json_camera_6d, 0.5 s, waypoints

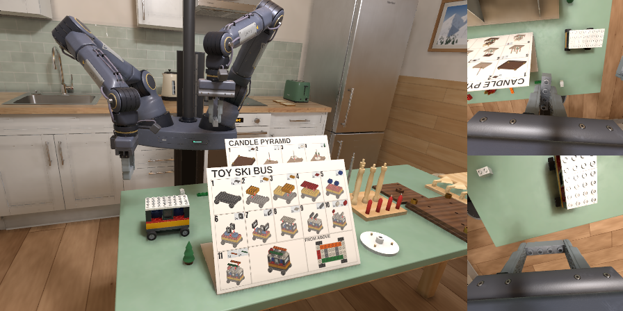R -329 49 874, -7 93 35, 16 35 -92, 63. L -60 -118 891, -7 93 35, -99 -1 -17, 14. Base. Camera 1298, 6 -94 -34
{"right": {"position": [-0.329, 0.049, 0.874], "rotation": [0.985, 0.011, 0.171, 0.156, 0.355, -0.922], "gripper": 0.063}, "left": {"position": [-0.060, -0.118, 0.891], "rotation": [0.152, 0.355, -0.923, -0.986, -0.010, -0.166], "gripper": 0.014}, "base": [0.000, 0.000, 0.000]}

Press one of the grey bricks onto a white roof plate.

{"right": {"position": [-0.334, 0.050, 0.873], "rotation": [0.985, 0.008, 0.170, 0.156, 0.355, -0.922], "gripper": 0.053}, "left": {"position": [-0.065, -0.119, 0.890], "rotation": [0.152, 0.355, -0.923, -0.986, -0.006, -0.165], "gripper": 0.000}, "base": [0.013, -0.054, 0.135]}
